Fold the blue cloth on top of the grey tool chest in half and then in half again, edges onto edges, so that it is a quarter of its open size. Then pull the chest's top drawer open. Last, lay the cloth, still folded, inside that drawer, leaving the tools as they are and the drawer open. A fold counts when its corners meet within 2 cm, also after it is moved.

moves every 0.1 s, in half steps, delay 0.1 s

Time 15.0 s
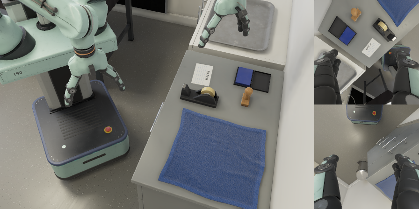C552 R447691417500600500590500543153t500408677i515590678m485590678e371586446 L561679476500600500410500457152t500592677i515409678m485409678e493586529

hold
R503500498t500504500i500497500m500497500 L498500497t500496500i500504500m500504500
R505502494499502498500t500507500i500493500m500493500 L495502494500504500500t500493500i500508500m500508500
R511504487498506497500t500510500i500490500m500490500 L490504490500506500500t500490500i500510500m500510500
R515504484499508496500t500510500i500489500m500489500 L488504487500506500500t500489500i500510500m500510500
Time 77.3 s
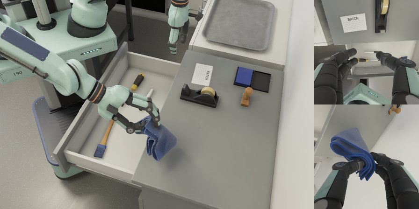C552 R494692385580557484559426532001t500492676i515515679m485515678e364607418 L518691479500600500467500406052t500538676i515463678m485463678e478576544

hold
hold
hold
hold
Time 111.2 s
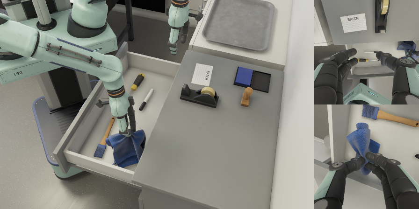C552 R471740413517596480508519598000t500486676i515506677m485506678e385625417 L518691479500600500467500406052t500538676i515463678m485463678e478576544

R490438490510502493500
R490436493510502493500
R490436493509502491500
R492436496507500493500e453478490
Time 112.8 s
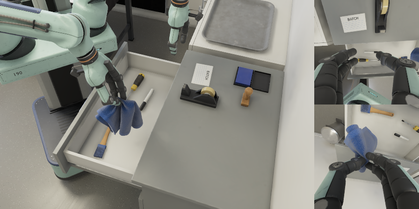C552 R466691412537593495513500599000t500486676i515506677m485506678e354605416 L518691479500600500467500406052t500538676i515463678m485463678e478576544

R500500500
hold
hold
hold
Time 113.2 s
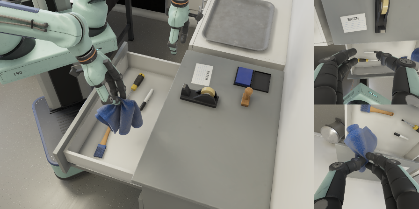C552 R466691412538593495513500599000t500486676i515506677m485506678e354605416 L518691479500600500467500406052t500538676i515463678m485463678e478576544

hold
hold
hold
hold
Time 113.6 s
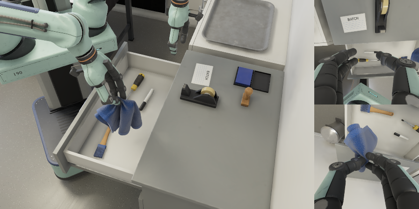C552 R466691412537593495513500599000t500486676i515506677m485506678e354605416 L518691479500600500467500406052t500538676i515463678m485463678e478576544

hold
hold
hold
hold
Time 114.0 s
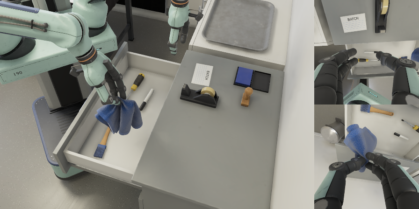C552 R466691412537593495513500599000t500486676i515506677m485506678e354605416 L518691479500600500467500406052t500538676i515463678m485463678e478576544

hold
hold
hold
hold
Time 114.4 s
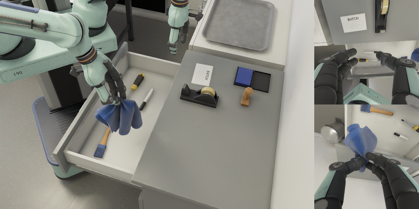C552 R466691412537593495513500599000t500486676i515506677m485506678e354605416 L518691479500600500467500406052t500538676i515463678m485463678e478576544

hold
hold
hold
hold
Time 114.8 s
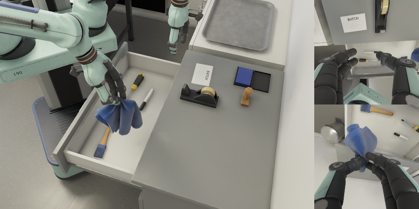C552 R466691412537593495513500599000t500486676i515506677m485506678e354605416 L518691479500600500467500406052t500538676i515463678m485463678e478576544

hold
hold
hold
hold
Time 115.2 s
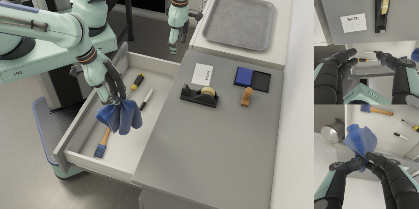C552 R466691412537593495513500599000t500486676i515506677m485506678e354605416 L518691479500600500467500406052t500538676i515463678m485463678e478576544

hold
hold
hold
hold
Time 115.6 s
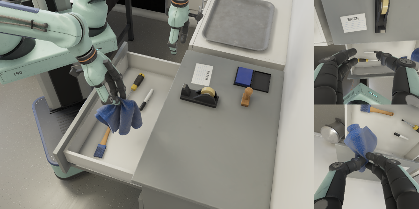C552 R466691412537593495513500599000t500486676i515506677m485506678e354605416 L518691479500600500467500406052t500538676i515463678m485463678e478576544

R497502490501502502500
R492504476
R489506458501504504500
R486508446501506504500
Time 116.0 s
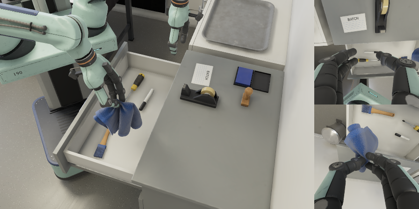C552 R465692409536593495514500599000t500486676i515506677m485506678e353606415 L518691479500600500467500406052t500538676i515463678m485463678e478576544

R483512436500508507500
R479516424500510507500
R479516419500510507500
R478518419500510507500
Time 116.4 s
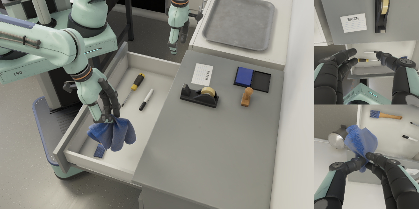C552 R461694394531595494520500598000t500486676i515506677m485506678e353609413 L518691479500600500467500406052t500538676i515463678m485463678e478576544

R480520421500510507500
R480522421499510508500e510530483
R478526422499510508500
R476528423499510508500
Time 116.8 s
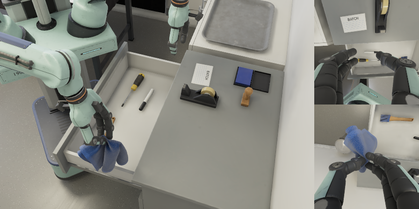C552 R456699377525596492527501596000t500486676i515506677m485506678e355615410 L518691479500600500467500406052t500538676i515463678m485463678e478576544

R478530425497510507500
R481536430496510508500
R484552445494510509500
R491568464494508509500
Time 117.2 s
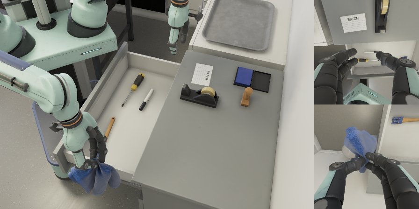C552 R451707361519598490533503594000t500486676i515506677m485506678e359621407 L518691479500600500467500406052t500538676i515463678m485463678e478576544

R496576481493506510500
R500576493493506510500
R502568499493506507500
R500556500495504506500e519528496
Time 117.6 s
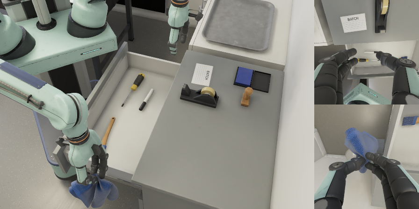C552 R451723358511598485537510592000t500486676i515505677m485505678e365628405 L518691479500600500467500406052t500538676i515463678m485463678e478576544

R499540498496502505500
R500528500496502505500
R506516508494502505500
R509516519492502506500
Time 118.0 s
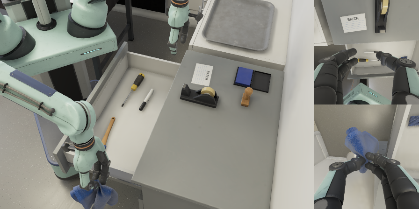C552 R451731357507598482538514591000t500486676i515505677m485505678e369633405 L518691479500600500467500406052t500538676i515463678m485463678e478576544

R512520531487502509500
R517526540484502512500
R520526548482502513500
R521522549482502513500
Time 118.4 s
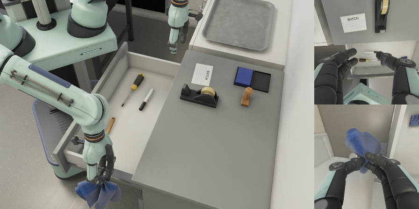C552 R453736364500596472538525589000t500486676i515505676m485505677e375632408 L518691479500600500467500406052t500538676i515463678m485463678e478576544

R522516551484502512500
R520512552487500512500
R520510552487500512500e550500535
R520510552487500509500e546502533
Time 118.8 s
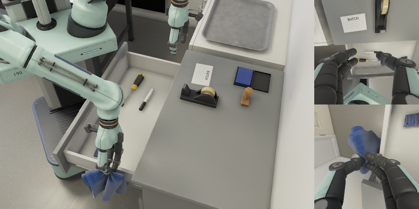C552 R458739375492592462535538585000t500486676i515505676m485505677e387630416 L518691479500600500467500406052t500538676i515463678m485463678e478576544

R520510552489500508500e545504534
R520510552490500510500
R519512553491500509500
R519512553495500506500
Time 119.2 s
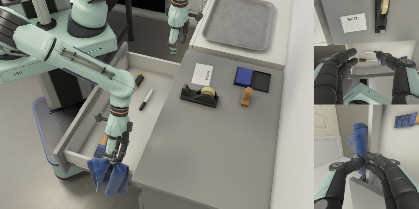C552 R462741385486588455532547582000t500485676i515505676m485505677e396631423 L518691479500600500467500406052t500538676i515463678m485463678e478576544

R518516551496498505500
R518516551495498504500
R518514551495500504500
R518516551498500504500m500477488
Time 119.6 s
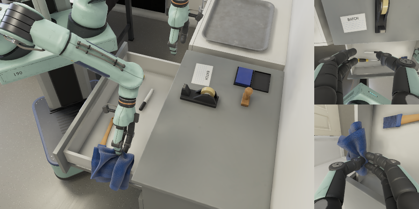C552 R466744396484586451530551581000t500485676i515505676m485505677e404632430 L518691479500600500467500406052t500538676i515463678m485463678e478576544

R518518549
R516520550498498501500
R516520550
R517522547e521520519
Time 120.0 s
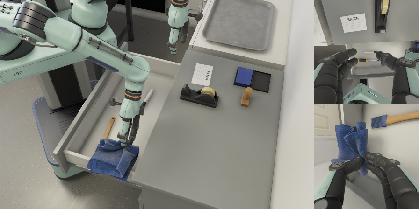C552 R470748407483585450528553580000t500485676i515505676m485505677e410635436 L518691479500600500467500406052t500538676i515463678m485463678e478576544

R516524545
R516522545
R516518545504500499500
R514516539
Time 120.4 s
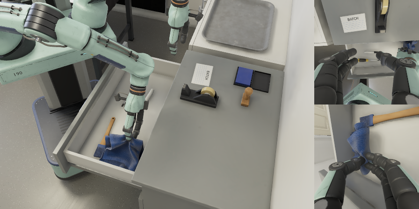C552 R473753417483585450528553580000t500485676i515505676m485505677e415639441 L518691479500600500467500406052t500538676i515463678m485463678e478576544

R508512529504500499500
R507508520503500498500
R504502509
hold
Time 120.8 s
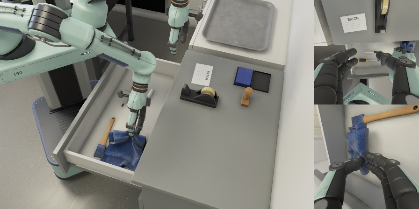C552 R475756423484587453529550582000t500485676i515505676m485505677e417641443 L518691479500600500467500406052t500538676i515463678m485463678e478576544

hold
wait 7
R498492494
R494484485498500501500
R491478474
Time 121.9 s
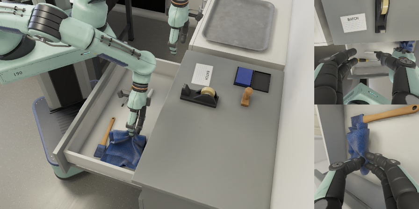C552 R475755422484587453529550582000t500485676i515505676m485505677e417641443 L518691479500600500467500406052t500538676i515463678m485463678e478576544

R489478471498500501500
R488480467497500502500
R487484465
R487490462
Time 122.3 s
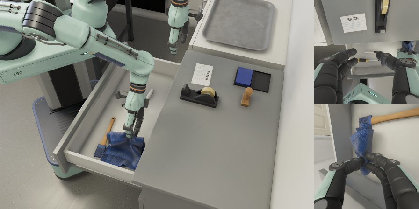C552 R473751416483586451528551581000t500485676i515505676m485505677e414637441 L518691479500600500467500406052t500538676i515463678m485463678e478576544

R487494462498500501500
R490494470e489498485
R493494480497500500500e491498487
R495498489
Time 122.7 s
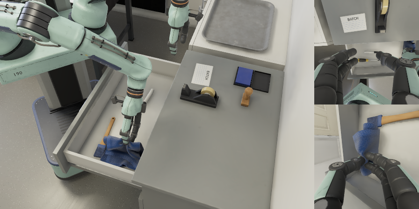C552 R470749409483585451528552581000t500485676i515505676m485505677e412636437 L518691479500600500467500406052t500538676i515463678m485463678e478576544

hold
hold
hold
hold
R500488500
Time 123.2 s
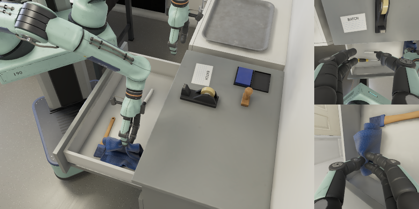C552 R470749407483585450528553580000t500485676i515505676m485505677e411636436 L518691479500600500467500406052t500538676i515463678m485463678e478576544

R499476498503500500500
R499466498
R498466497504502499500
R500470497
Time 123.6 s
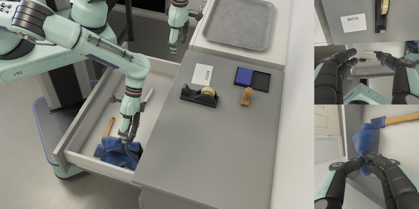C552 R470744407483586451528552581000t500485676i515505676m485505677e410633436 L518691479500600500467500406052t500538676i515463678m485463678e478576544

R499478498502500499500
R500486500
hold
hold
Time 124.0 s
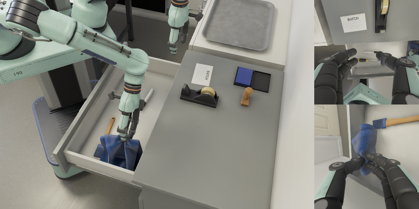C552 R469739407484587453529550582000t500485676i515505676m485505677e407629436 L518691479500600500467500406052t500538676i515463678m485463678e478576544

hold
hold
hold
hold
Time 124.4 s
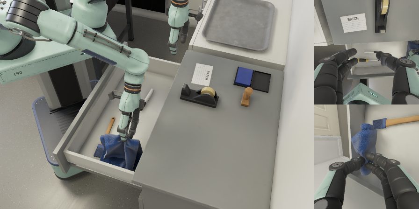C552 R470739407484587453529550582000t500485676i515505676m485505677e407629436 L518691479500600500467500406052t500538676i515463678m485463678e478576544

hold
hold
hold
hold
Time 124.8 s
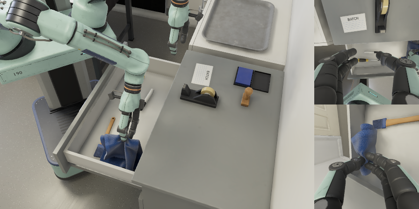C552 R470739407484587453529550582000t500485676i515505676m485505677e407629436 L518691479500600500467500406052t500538676i515463678m485463678e478576544

hold
hold
hold
hold
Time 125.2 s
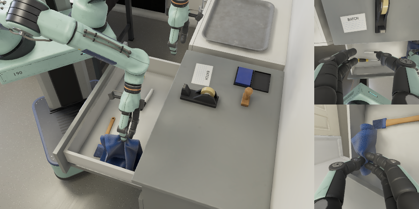C552 R470740407484587453529550582000t500485676i515505676m485505677e407630436 L518691479500600500467500406052t500538676i515463678m485463678e478576544

hold
hold
hold
hold
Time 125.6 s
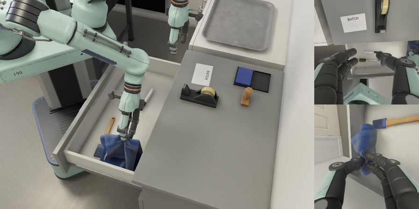C552 R470740407484587453529550582000t500485676i515505676m485505677e407630436 L518691479500600500467500406052t500538676i515463678m485463678e478576544

hold
R499500496497500502500
R498500494491502504500
R497502492486502505500
R497502492484502505500
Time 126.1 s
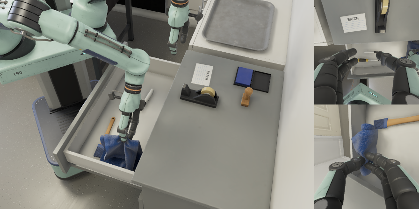C552 R469740406482585450529553580000t500485676i515505676m485505677e409630437 L518691479500600500467500406052t500538676i515463678m485463678e478576544

R496502491482502506500
R496504491483502507500
R496508491485502506500
R496510488485504506500
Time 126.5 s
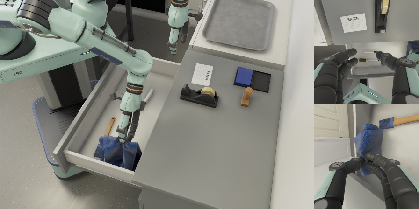C552 R468740404478578441527563573000t500485676i515505676m485504677e413632442 L518691479500600500467500406052t500538676i515463678m485463678e478576544

R495516489485504506500
R497520492485506506500
R500524503490506503500
R504528512494506502500
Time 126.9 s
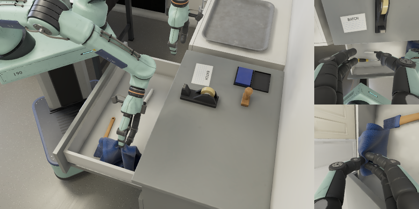C552 R467743402473570434526572565000t500485676i515505676m485504677e418637447 L518691479500600500467500406052t500538676i515463678m485463678e478576544

R504528519498506501500e514534509
R508526524500506500500
R508522524
R509522526500504500500
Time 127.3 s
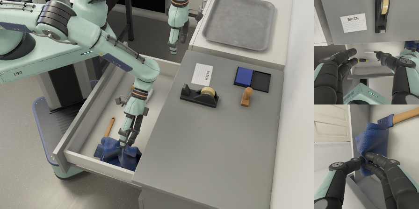C552 R469749405469568434529573562000t500485676i515505676m485504677e422644450 L518691479500600500467500406052t500538676i515463678m485463678e478576544

R509524526500504500500
R508526524500504500500
R508524521502506499500
R508524521
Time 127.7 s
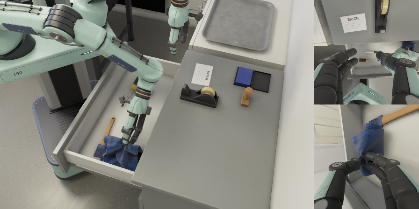C552 R470754411467568435530573561000t500485676i515505676m485504677e425650454 L518691479500600500467500406052t500538676i515463678m485463678e478576544

R506522518502504499500
R502516513
R502506506
hold
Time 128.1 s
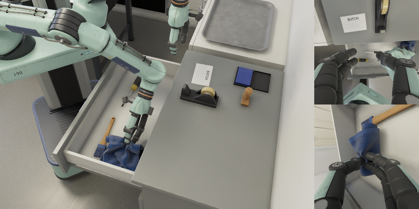C552 R472759414466569437533572561000t500485676i515505676m485504677e426654456 L518691479500600500467500406052t500538676i515463678m485463678e478576544

R500502500
hold
hold
Re493506483
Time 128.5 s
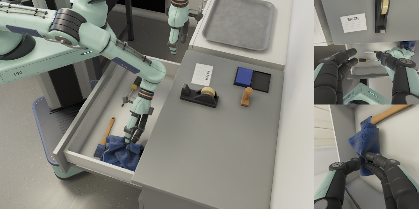C552 R472759415466569437533572561000t500485676i515505676m485504677e427655456 L518691479500600500467500406052t500538676i515463678m485463678e478576544

Re488514469
Re486522463
Re487522468
Re490524473
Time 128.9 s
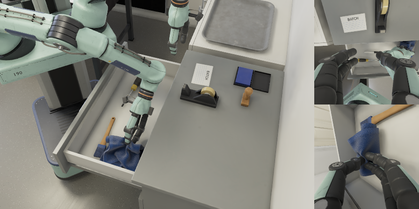C552 R472759415466570437533572561000t500485676i515505676m485504677e425657451 L518691479500600500467500406052t500538676i515463678m485463678e478576544

Re487526472
R500500500e488528474
Re489524478
Re490526480
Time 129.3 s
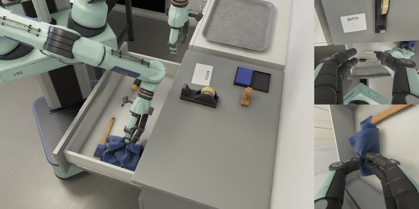C552 R472759415466570437533572561000t500485676i515505676m485504677e422663445 L518691479500600500467500406052t500538676i515463678m485463678e478576544

Re490528480
Re489528481 Le500502500
Re488526484
Re491526487
